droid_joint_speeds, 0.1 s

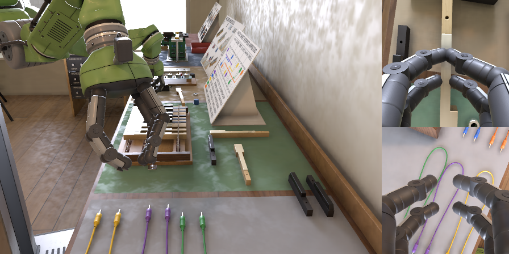R joints 61 -28 91 57 135 109 -108, 286 -651 260, 9 -52 -85, -99 -17 0, 17, tips 19 -16 147, 18 16 146, -18 16 146, -18 -16 147. L joints -8 -24 62 57 113 117 -42, 468 261 55, 7 47 -88, 99 -14 0, 0, tips 18 5 145, 18 -4 145, -18 -10 146, -18 12 146. Torso joints 759. Base. Camera 250 -1051 486, 25 87 -42, 96 -28 0

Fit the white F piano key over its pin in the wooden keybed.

[0.00, 0.00, 0.00, 0.00, 0.00, 0.00, 0.00, 0.87, 0.000, 0.000, 0.000, 0.000, 0.000, 0.000, 0.000, 0.000, 0.000, 0.000, 0.000, 0.000, 0.01, 0.00, 0.01, 0.00, -0.01, 0.02, -0.03, 1.00, 0.000, 0.000, 0.000, 0.000, 0.000, 0.000, 0.000, 0.000, 0.000, 0.000, 0.000, 0.000, 0.000, 0.000, 0.000, 0.00]
